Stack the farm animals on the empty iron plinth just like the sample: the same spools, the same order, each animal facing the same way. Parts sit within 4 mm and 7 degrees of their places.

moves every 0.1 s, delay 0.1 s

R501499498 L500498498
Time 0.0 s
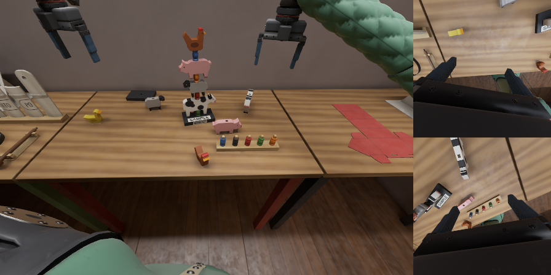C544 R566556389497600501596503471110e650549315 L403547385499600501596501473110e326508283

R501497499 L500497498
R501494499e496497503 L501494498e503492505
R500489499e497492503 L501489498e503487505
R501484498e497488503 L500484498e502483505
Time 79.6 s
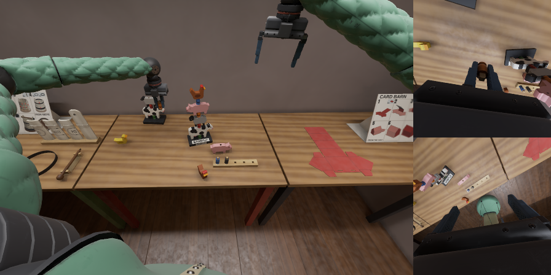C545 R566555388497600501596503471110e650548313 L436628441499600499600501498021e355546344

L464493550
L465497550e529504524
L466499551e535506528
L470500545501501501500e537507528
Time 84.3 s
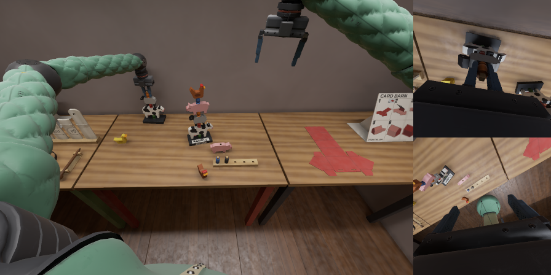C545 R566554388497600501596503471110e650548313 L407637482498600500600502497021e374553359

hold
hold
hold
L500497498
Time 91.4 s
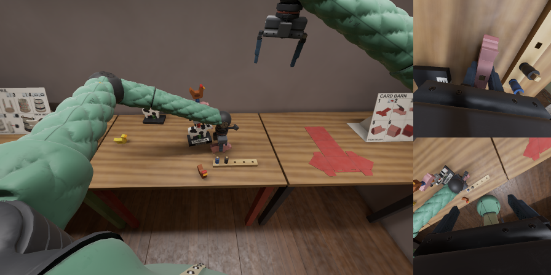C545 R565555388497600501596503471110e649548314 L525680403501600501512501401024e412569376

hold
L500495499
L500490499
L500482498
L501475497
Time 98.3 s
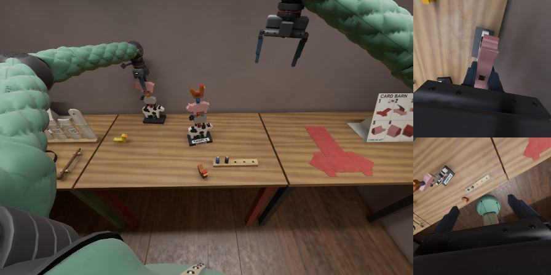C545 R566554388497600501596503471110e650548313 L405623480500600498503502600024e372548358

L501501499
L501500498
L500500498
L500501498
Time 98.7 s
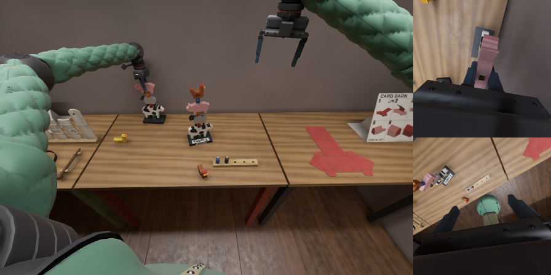C545 R566554388497600501596503471110e650548313 L405624480500600498503502600024e372549358

L501502498
L501502498
L502502498
L502502498
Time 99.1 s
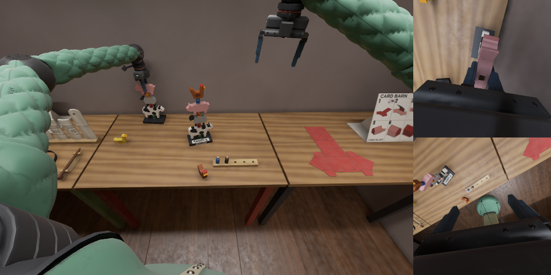C545 R566554388497600501596503471110e650548313 L405626480500600498503502600024e372550358

L501501498
hold
L501499498
hold
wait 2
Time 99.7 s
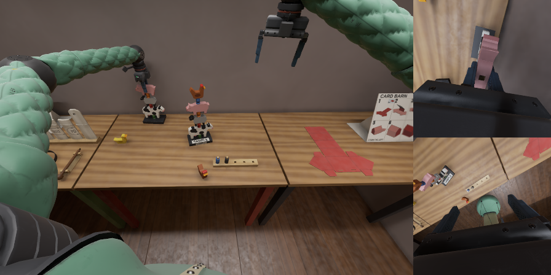C545 R566554388497600501596503471110e650548313 L405627480500600498502502600024e372550358

L500499499500500500532
hold
L501499498
hold
hold
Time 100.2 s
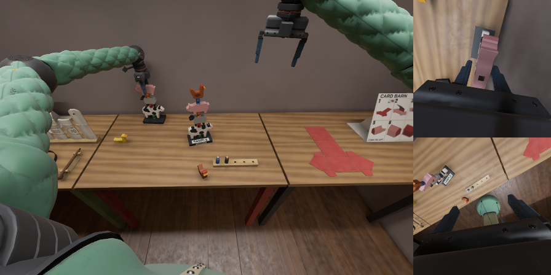C545 R566554388497600501596503471110e650548313 L405628480500600498503502600055e373550358

hold
L501493498
L501487498
L501477498
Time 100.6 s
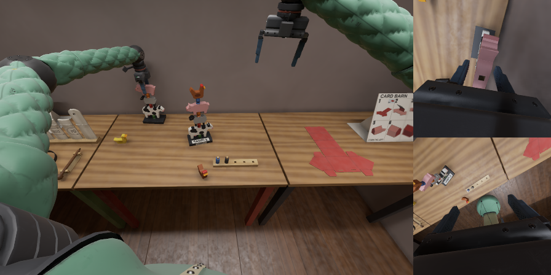C545 R566554388497600501596503471110e650548313 L405627480500600498503502600056e372550358

L501467497e512490508
L505463490500502500500
L512466480500504500500
L521475468500510500500
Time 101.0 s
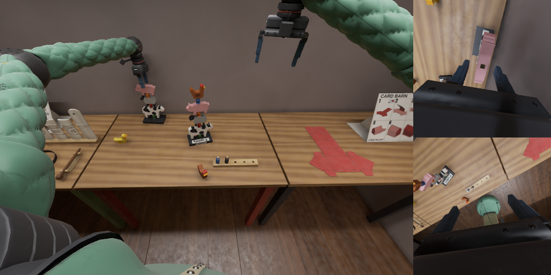C545 R566554388497600501596503471110e650548313 L406616478500600498504502600056e370545356

L531484457500519500500
L536491451500528500500e487499490
L537495448499535500500e490498492
L538499446499538500500e491502493
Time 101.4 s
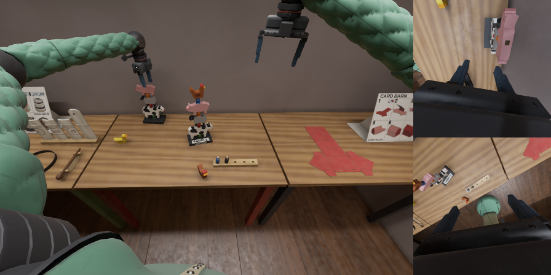C545 R566554388497600501596503471110e650548313 L418608463499600500530501595056e361542349

L538503446499539500500e492503493
L538507446499540500500
L538510448499539500500
L540515449499540499500
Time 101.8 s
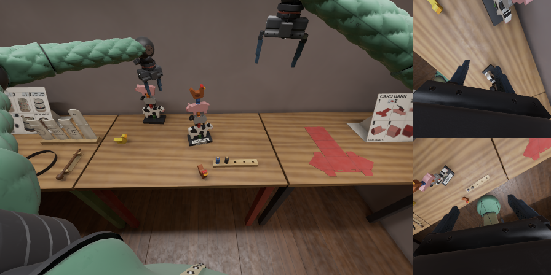C545 R566554388497600501596503471110e650548313 L434610441498600500577502564056e354542343

L541517452499539499500e507504507
L541520454499540500500
L542523456499540500500
L543527459499539500500
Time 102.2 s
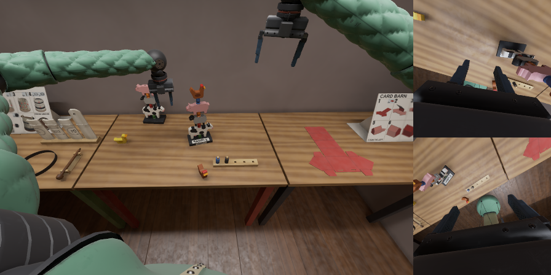C545 R566554388497600501596503471110e650548314 L452617422498600501599502510056e353544342

L543532463499539500500e522510521
L543535467499539500500e527510524
L543534470500539499500e530512525
L544535471500539499500e532513526
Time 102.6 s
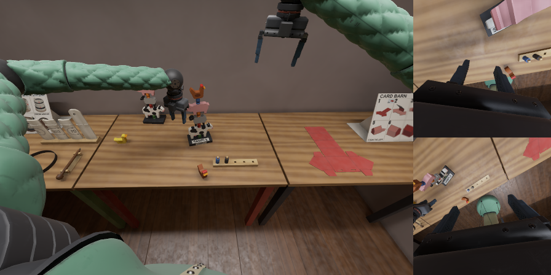C544 R566554388497600501596503471110e649548314 L471631406498600501588502453056e360547349

L546535472500539500500e539515529
L546534474500538500500e542516529
L547531475500537500500e543517527
L548527476500534499500e548513527
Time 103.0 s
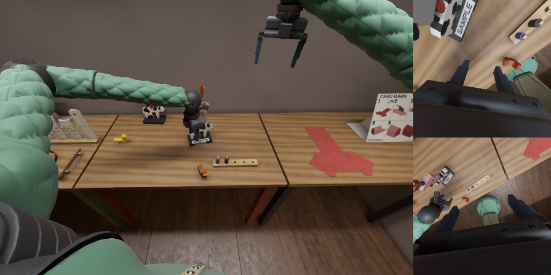C545 R566555388497600501596503471110e649548314 L491647394499600501547502412056e374553360

L548527476500527500500
L545524479500518500500
L539523480500510499500
L529524484500504499500
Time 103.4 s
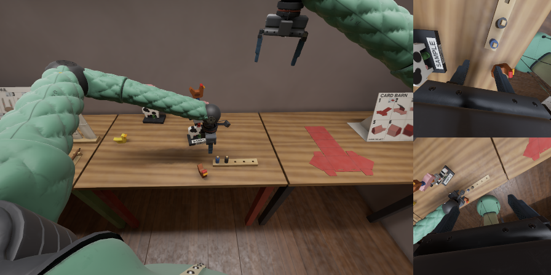C545 R565554388497600501596503471110e649547314 L511659384499600501508501400056e393558370

L517524490e525517508
L508525496e518515505
L503525499
L501523499
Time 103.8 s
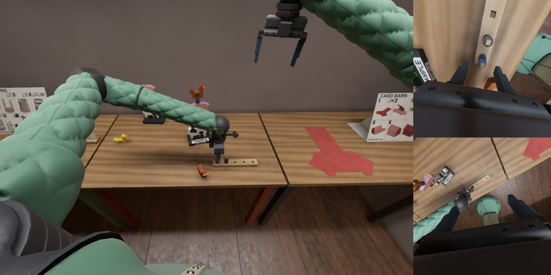C545 R565554388497600501596503471110e648548314 L520671380500600501504501400056e402565373

L500515499
L500511499
L500506500
L500503499
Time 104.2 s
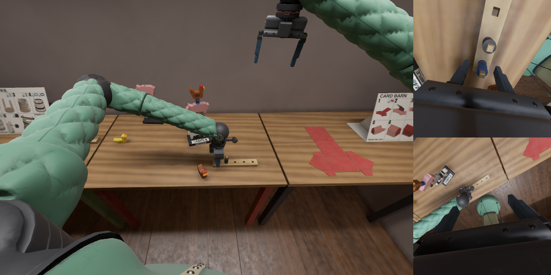C545 R565554388497600501596503471110e649548314 L520679380500600501504501400056e404570373

hold
hold
L500499499
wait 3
L500499499
hold
hold
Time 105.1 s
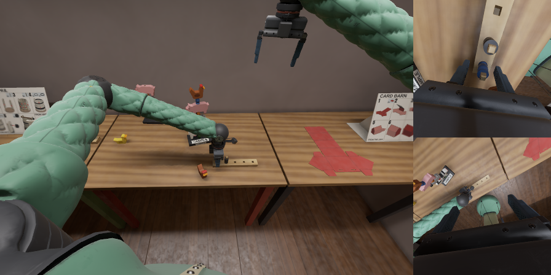C545 R565554388497600501596503471110e649548314 L520680380500600501504501400056e404571373

hold
L500499499500500500460
L500499499500500500460
L501499499501500500460
L501498499501500500460
L500498498500500500474
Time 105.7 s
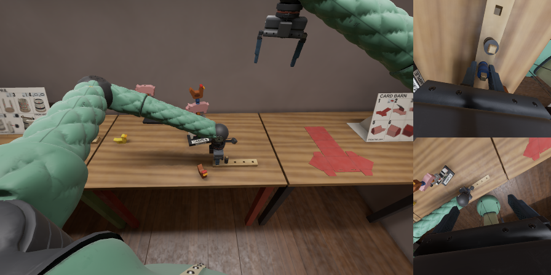C545 R565554388497600501596503471110e649548314 L520681380501600502504502400022e404571373

hold
L500497499
L501493499
L501487499
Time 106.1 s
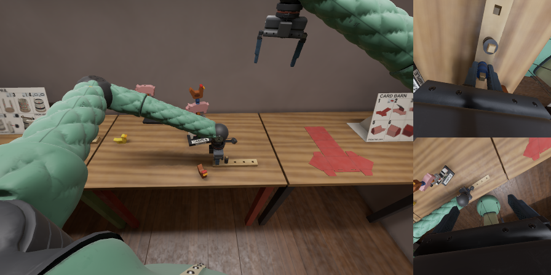C545 R565554388497600501596503471110e649548314 L520680380501600501504501400021e403571373

L501481499
L501477499e502489502
L500476499
L500478498
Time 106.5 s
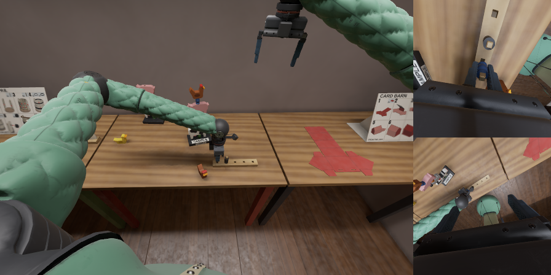C545 R565554388497600501596503471110e649548314 L520672380501600502504502400021e402567373

L500483498
L500489499
hold
hold
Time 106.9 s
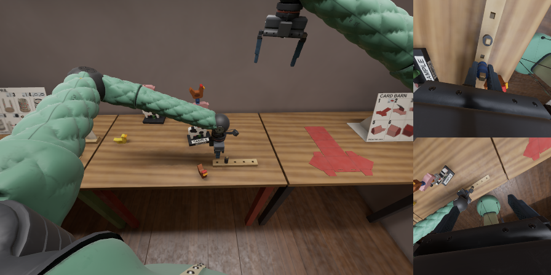C545 R565554388497600501596503471110e649548314 L520666380501600501504501400021e401563373

hold
L494496502
L487491507
L476486512
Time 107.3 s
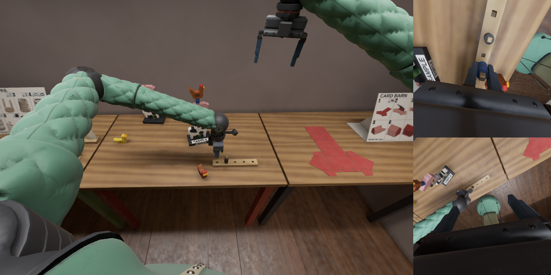C545 R565554388497600501596503471110e648548314 L518665381501600501504501400021e399563372

L468481514500499501500e477488491
L461474517500496500500e470484487
L458468518500492500500
L455465519500486500500
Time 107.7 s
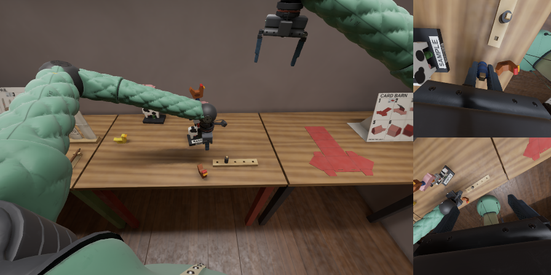C545 R565553388497600501596503471110e649547314 L503656388501600501509501400021e387556367

L456463518500482501500
L457465517500480501500e469488480
L458464519500480501500e471488480
L457464525500479500500e475488481
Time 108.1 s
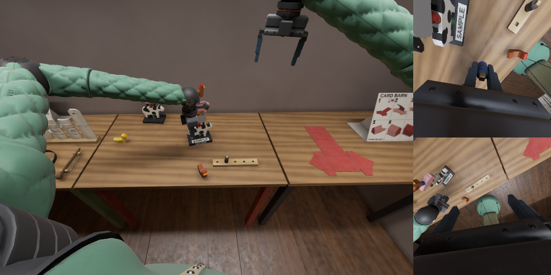C545 R566554388497600501596503471110e649548314 L484641397500600502535501406021e369551357

L458467531500479500500
L460473537500479501500
L462480541500479501500
L465486544500479500500e499498499
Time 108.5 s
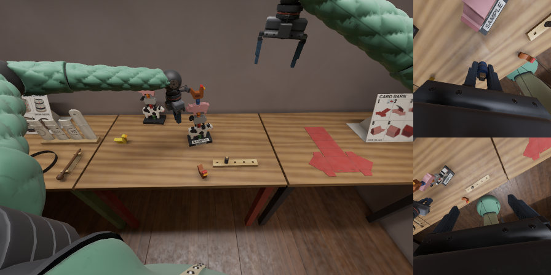C544 R566555388497600501596503471110e650548314 L466630412500600501562501422021e358548348

L467488546501480500500e505497504
L467487547501480501500e508499507
L466486547500479501500e510500509
L468485543501480500500e512500511
